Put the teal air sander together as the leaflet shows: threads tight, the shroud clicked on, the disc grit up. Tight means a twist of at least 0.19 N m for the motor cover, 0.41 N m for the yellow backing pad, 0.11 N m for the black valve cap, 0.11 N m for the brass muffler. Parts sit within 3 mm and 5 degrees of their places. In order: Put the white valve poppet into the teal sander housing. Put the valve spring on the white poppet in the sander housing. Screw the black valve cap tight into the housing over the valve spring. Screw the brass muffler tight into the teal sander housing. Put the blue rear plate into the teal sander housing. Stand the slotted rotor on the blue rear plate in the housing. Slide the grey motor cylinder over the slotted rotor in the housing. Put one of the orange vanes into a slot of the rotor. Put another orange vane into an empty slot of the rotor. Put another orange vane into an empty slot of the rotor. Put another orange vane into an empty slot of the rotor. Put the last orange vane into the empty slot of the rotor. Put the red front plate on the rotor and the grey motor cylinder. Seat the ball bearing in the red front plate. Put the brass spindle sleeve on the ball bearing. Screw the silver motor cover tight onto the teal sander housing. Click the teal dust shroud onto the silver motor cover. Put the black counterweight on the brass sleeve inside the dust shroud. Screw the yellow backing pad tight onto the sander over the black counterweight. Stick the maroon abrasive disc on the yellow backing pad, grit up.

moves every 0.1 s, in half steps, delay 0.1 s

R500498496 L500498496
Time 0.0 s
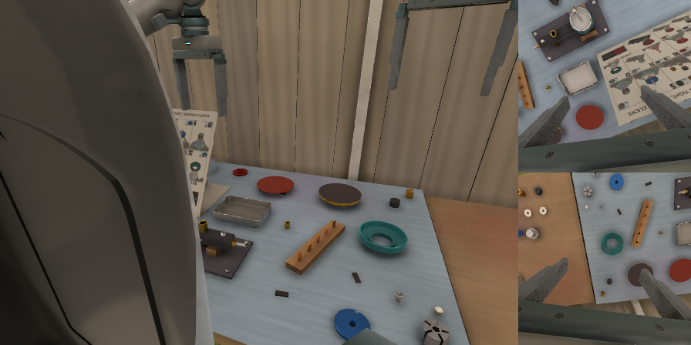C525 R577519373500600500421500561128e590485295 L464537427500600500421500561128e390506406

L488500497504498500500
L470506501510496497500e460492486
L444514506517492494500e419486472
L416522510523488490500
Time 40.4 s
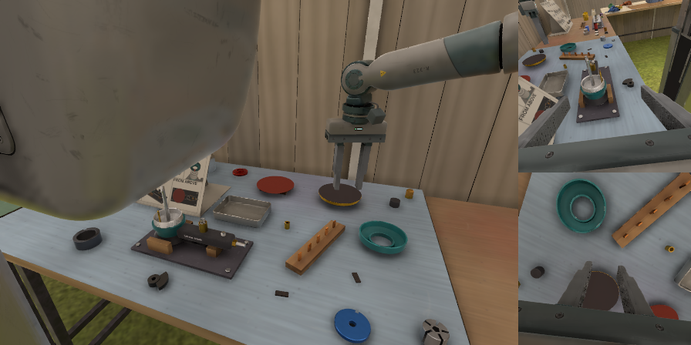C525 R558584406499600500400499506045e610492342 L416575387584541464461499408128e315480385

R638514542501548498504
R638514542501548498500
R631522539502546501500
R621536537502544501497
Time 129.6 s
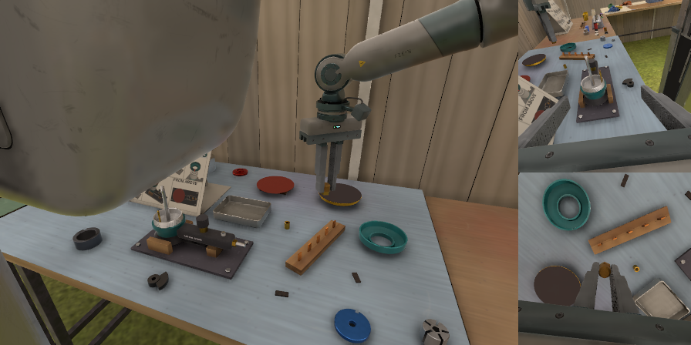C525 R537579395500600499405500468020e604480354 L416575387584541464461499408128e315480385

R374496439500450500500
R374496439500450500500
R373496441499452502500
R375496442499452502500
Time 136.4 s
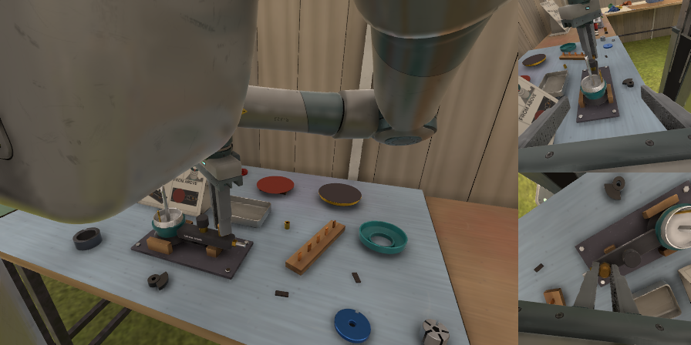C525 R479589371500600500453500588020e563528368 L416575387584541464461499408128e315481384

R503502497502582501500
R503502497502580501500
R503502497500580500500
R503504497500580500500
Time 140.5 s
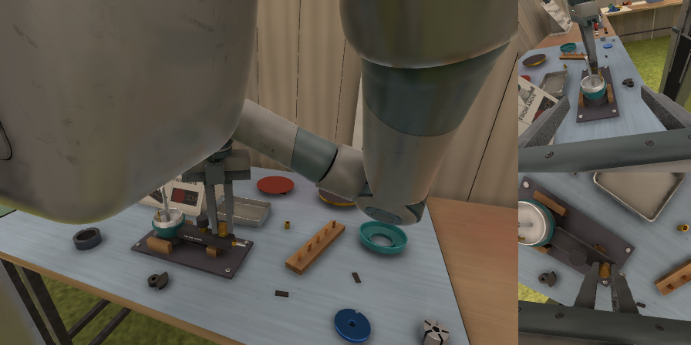C525 R479589370500600500600500504020e554553347 L416575387584541464461499408128e315481385

R503502497501528498500
R503502497500538500500
R503502497500542500500
R503502497500544500500
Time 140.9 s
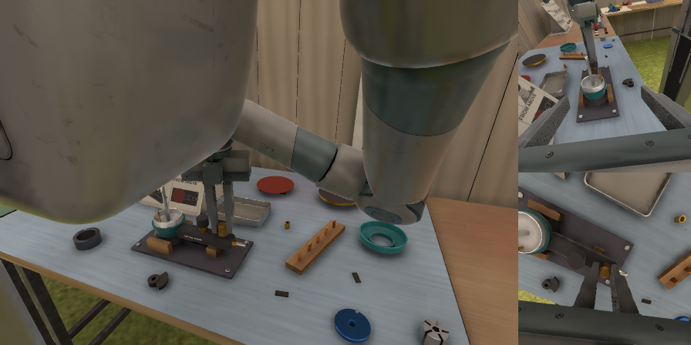C525 R479589370500600500600500491020e554553348 L416575387584541464461499408128e315481385

R503502497501546498500
R503502497501546498500
R503502497501546498500
R503502497500544500500
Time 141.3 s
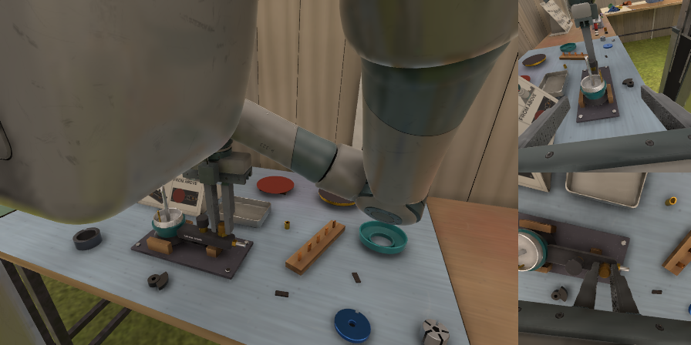C525 R479589370500600500595500468020e554553347 L416575387584541464461499408128e315481385

R503502497500544500500
R503502497500544500500
R503502497500546500500
R503502497500546500500
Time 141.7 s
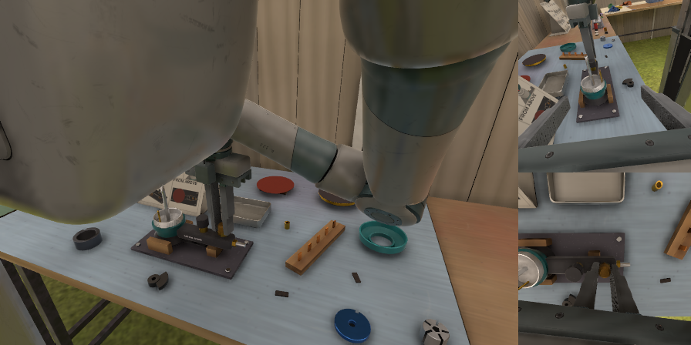C525 R479589370500600500585500447020e554554347 L416575387584541464461499408128e315481385

R503502497501546498500
R503502497501544498500
R503502497500544500500
R503502497500544500500
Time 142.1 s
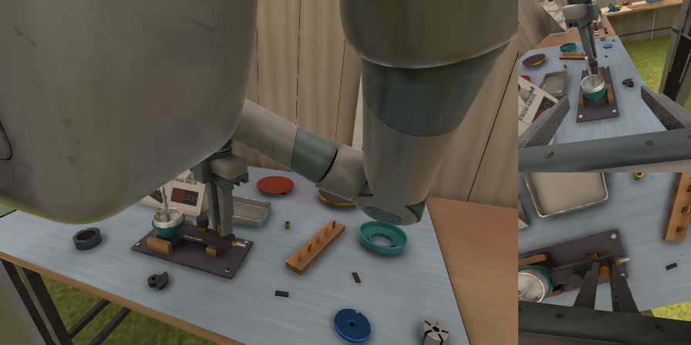C525 R479589370500600500570500429020e554553347 L416575387584541464461499408128e315481385

R503502497500542500500
hold
hold
hold
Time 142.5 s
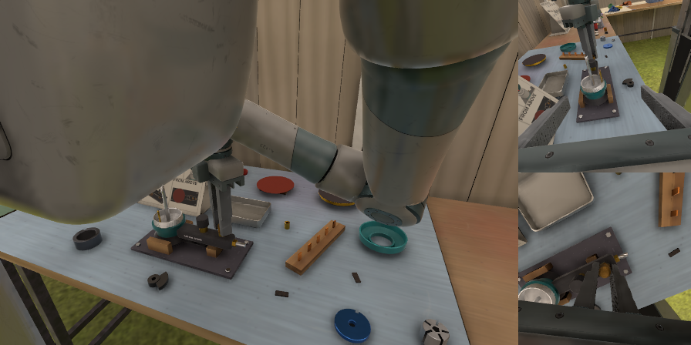C525 R479589370500600500555500417020e554554347 L416575387584541464461499408128e315481385

hold
hold
R501498498500500500515
R501498498500500500512
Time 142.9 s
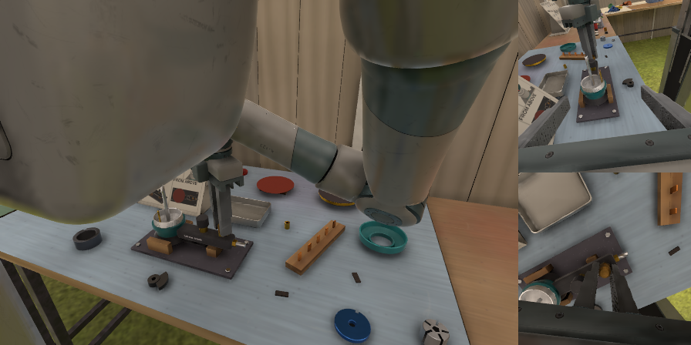C525 R479589370500600500554500416025e554554347 L416575387584541464461499408128e315481385

hold
hold
hold
hold
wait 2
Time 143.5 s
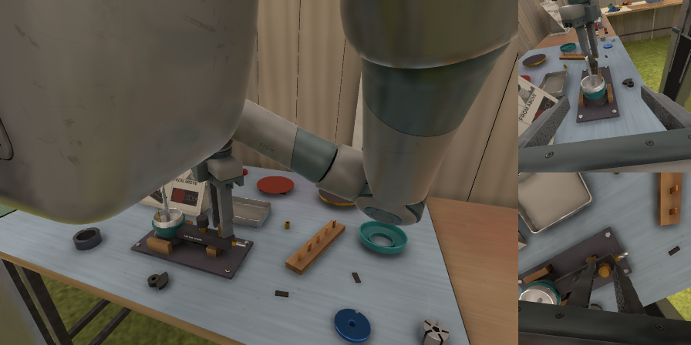C525 R479589370500600500554500416032e554553347 L416575387584541464461499408128e315481385

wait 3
R501500496500492500500
R501500496500468500500
R501500496500444500500
R501498498500426500500
R501498498500418500500
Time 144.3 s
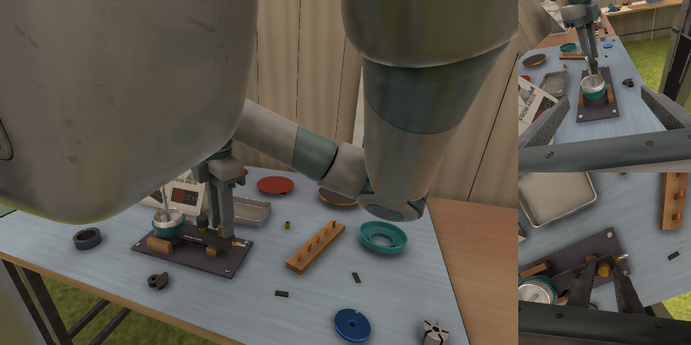C525 R479589370500600500564500423032e555552349 L416575387584541464461499408128e315481385

R501498498499414502500
R503498499499412502500
R501498496499412502500
R503498499500412500500
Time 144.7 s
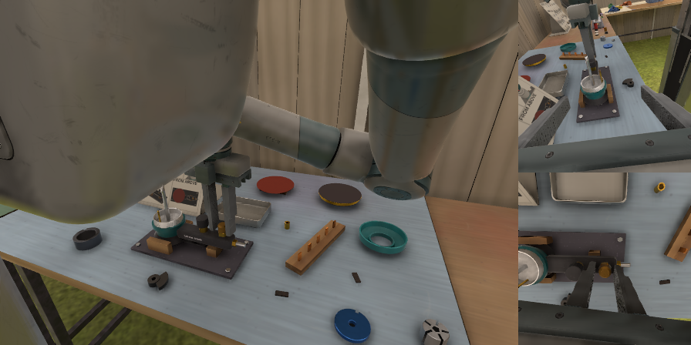C525 R479589370500600500591500458032e559545355 L416575387584541464461499408128e315481385

R501498496500412500500
R501498498500412500500
R501498496498412499500
R501498496497412501500
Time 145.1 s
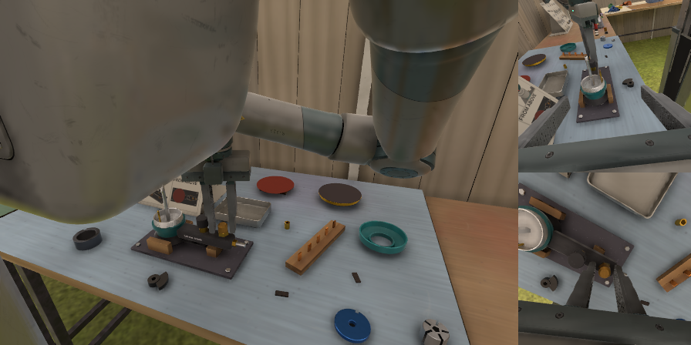C525 R479589370500600500600500503032e561538361 L416575387584541464461499408128e315481385

R501498496498412499500
R501498498499412502500
R501498498499412502500
R501500496499412502500
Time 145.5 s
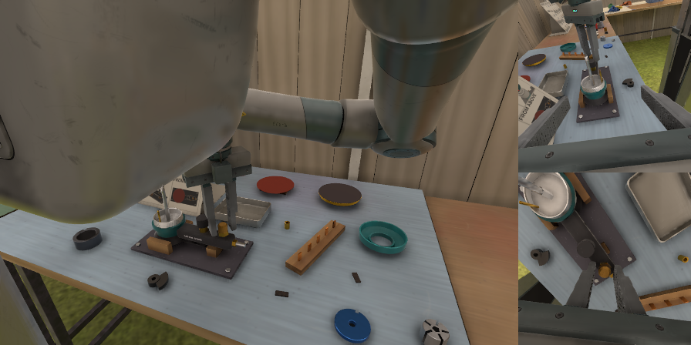C525 R479589370501600500588500548032e563531366 L416575387584541464461499408128e315481384

R501498496500412500500
R501498496500412500500
R501498498500412500500
R501498498500412500500
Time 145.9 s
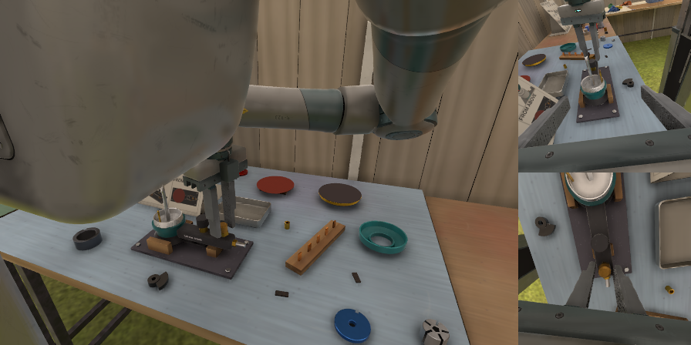C525 R479589370500600500557500582032e563524371 L416575387584541464461499408128e315481384

R501500498498412499500
R503498499498412499500
R503498499498414499500
R501498498499414502500
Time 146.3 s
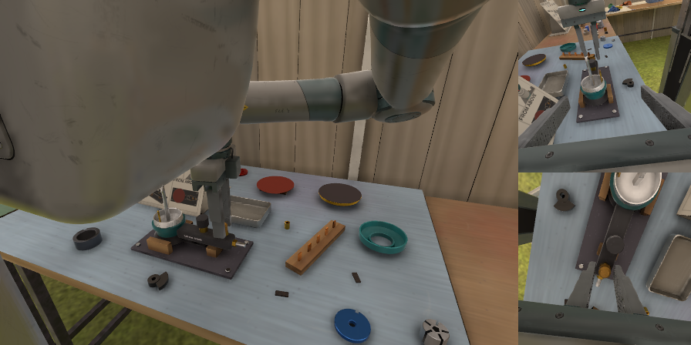C525 R479589371501600500514500599032e563517375 L416575387584541464461499408128e315481384

R501498498499412502500
R501498496499412502500
R501498496500420500500
R501498498500444500500
